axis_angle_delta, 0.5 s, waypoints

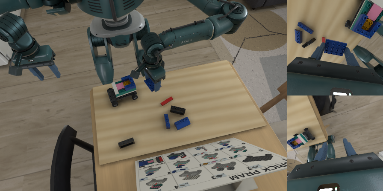R 340 -271 242, 0 0 -100, -2 -100 0, 50. L 378 105 135, 0 0 -100, -94 -34 0, 63. Base. Camera 793 21 752, -50 5 -86, 18 98 -4

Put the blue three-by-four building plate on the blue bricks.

right position: 0.1 0.1 -0.1
left position: -4.5 -9.3 0.4; rotation: -0.03 0.01 -1.00 8.9; gripper: 5.1
base: 0.0 0.0 0.0
